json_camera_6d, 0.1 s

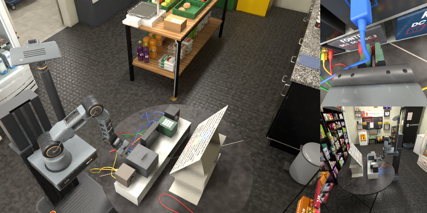R -179 323 1735, 78 62 12, -52 74 -43, 12. Base. Camera 1535, 1 -70 -72
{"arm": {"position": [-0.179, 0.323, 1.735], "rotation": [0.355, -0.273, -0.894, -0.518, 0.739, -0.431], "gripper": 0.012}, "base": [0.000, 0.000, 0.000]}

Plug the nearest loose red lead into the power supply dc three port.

{"arm": {"position": [-0.178, 0.324, 1.734], "rotation": [0.366, -0.274, -0.889, -0.513, 0.738, -0.438], "gripper": 0.000}, "base": [0.000, 0.000, 0.000]}
